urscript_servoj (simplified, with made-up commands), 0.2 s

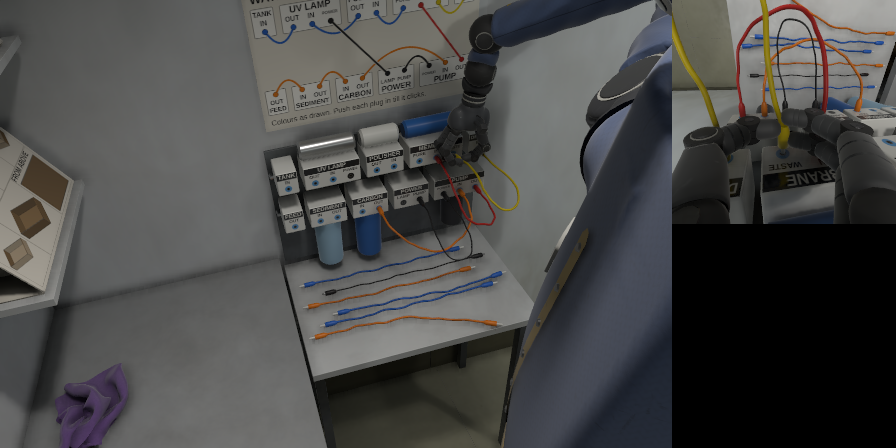R joints 50 102 -75 101 -57 7 56, 453 -831 1062, 14 7 -99, 80 57 16, 2, tips 0 -15 157, 15 5 159, -15 15 160. Torso joints 932. Base. Camera 152 473 1883, 38 -70 -61, -91 -41 -9
servoj([0.8749, 1.7803, -1.3005, 1.7564, -0.9933, 0.1186, 0.9744])
rq_move(252)
set_thumb([0.000, -0.015, 0.157])
set_index([0.015, 0.005, 0.159])
set_middle([-0.015, 0.015, 0.160])
set_torso([0.932])
set_base([0.000, 0.000, 0.0000])

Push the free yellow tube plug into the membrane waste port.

servoj([0.8726, 1.7741, -1.2999, 1.7449, -0.9935, 0.1199, 0.9679])
rq_move(255)
set_thumb([0.000, -0.002, 0.150])
set_index([0.015, -0.005, 0.152])
set_middle([-0.015, 0.002, 0.154])
set_base([0.000, 0.000, 0.0001])
